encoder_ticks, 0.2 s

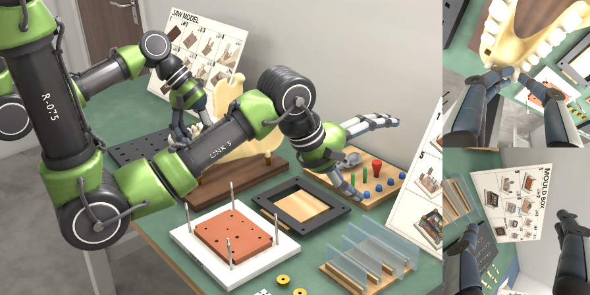R joints 12 -2 115 -3 -91 -5, 586 -335 261, 86 -18 -48, 49 -1 87, 126, tips 0 -75 146, 12 74 147, -12 74 147. L joints -4 -1 105 34 -79 126, 489 130 153, 0 -2 -100, 52 -86 2, 7, tips 0 10 145, 12 -12 145, -12 -16 147. Torso joints 827. Base. Camera -93 -938 809, 45 74 -49, 82 -57 -10
2186,2025,3354,2012,1008,1996,126,0,-75,146,12,74,147,-12,74,147,2003,2032,3238,2430,1150,3480,7,0,10,145,12,-12,145,-12,-16,147,827,0,0,2048

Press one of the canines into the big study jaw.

2185,2027,3353,2011,1008,1996,126,0,-75,146,12,74,147,-12,74,147,2005,2033,3229,2432,1155,3475,0,0,7,144,12,-5,143,-12,-17,147,827,0,0,2048
